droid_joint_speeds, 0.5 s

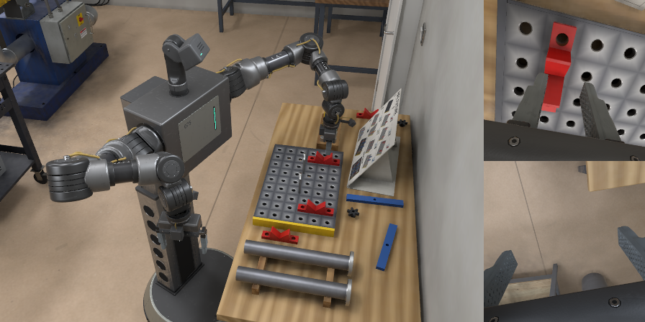R joints 148 56 -133 132 -77 27 -138, 376 -384 1172, 0 0 -100, 90 45 0, 110. L joints 110 71 -126 114 -71 -1 -27, 403 484 971, 0 -1 -100, 38 -92 1, 36. Torso joints 814. Base. Camera 1069 -999 2238, -47 61 -64, 81 58 -3

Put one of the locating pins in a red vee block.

[0.00, 0.00, 0.00, 0.00, 0.00, 0.00, 0.00, 0.00, -0.04, 0.37, 0.00, -0.48, -0.03, 0.03, -0.81, 0.67, 0.000, 0.000, 0.000, 0.000]
